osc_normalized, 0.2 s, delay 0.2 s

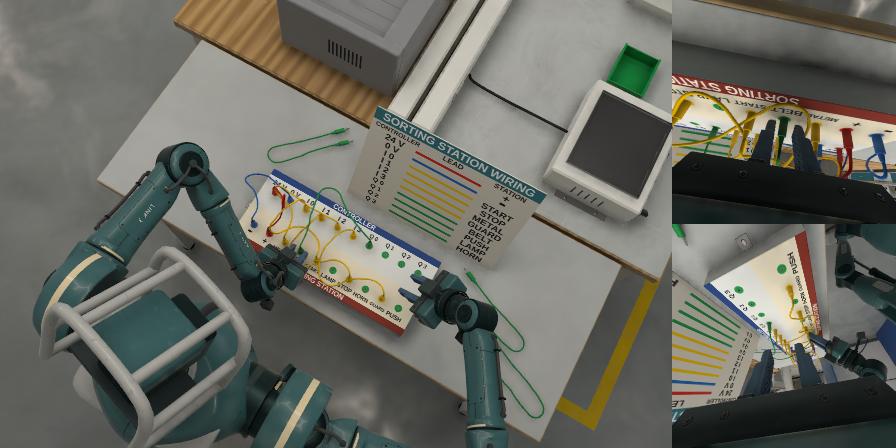R 405 -284 221, 14 63 -76, -98 21 0, 30. L 377 -9 75, 65 -4 -76, 8 100 1, 24. Base. Camera 110 -253 1511, 25 13 -96, 49 -87 1

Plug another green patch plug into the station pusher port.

[0.000, 0.000, 0.000, 0.000, 0.000, 0.000, 0.45, -0.081, 0.015, 0.113, 0.001, 0.017, 0.012, 0.56, 0.000, 0.000, 0.000]
